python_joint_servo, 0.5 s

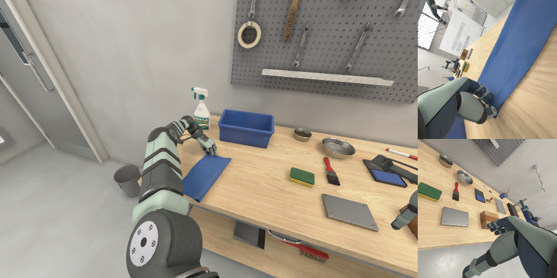R joints 140 -7 67 74 69 -20 -9, 529 55 266, 0 0 -100, 100 0 0, 81, tips 13 -10 103, 18 89 104, 3 90 105, -11 90 102. L joints 124 79 -1 40 -28 -77 -108, 365 647 13, 23 3 -97, -50 86 -9, 13, tips 12 -29 103, 18 -55 105, 4 -54 105, -10 -52 102. Torso joints 736. Camera 90 81 583, 35 72 -60, 90 -43 0
right.servo_j([2.447, -0.117, 1.162, 1.284, 1.212, -0.341, -0.156])
right.gripper.move(0.081)
right.move_thumb(0.013, -0.010, 0.103)
right.move_index(0.018, 0.089, 0.104)
right.move_middle(0.003, 0.090, 0.105)
right.move_ring(-0.011, 0.090, 0.102)
left.servo_j([2.164, 1.384, -0.016, 0.707, -0.483, -1.344, -1.887])
left.gripper.move(0.013)
left.move_thumb(0.012, -0.029, 0.103)
left.move_index(0.018, -0.055, 0.105)
left.move_middle(0.004, -0.054, 0.105)
left.move_ring(-0.010, -0.052, 0.102)
torso.move(0.736)

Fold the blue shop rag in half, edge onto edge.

right.servo_j([2.448, -0.117, 1.162, 1.283, 1.213, -0.342, -0.156])
left.servo_j([2.153, 1.387, -0.003, 0.709, -0.471, -1.344, -1.899])
left.gripper.move(0.000)
left.move_thumb(0.014, -0.039, 0.100)
left.move_index(0.018, -0.048, 0.103)
left.move_middle(0.004, -0.050, 0.104)
left.move_ring(-0.010, -0.049, 0.102)
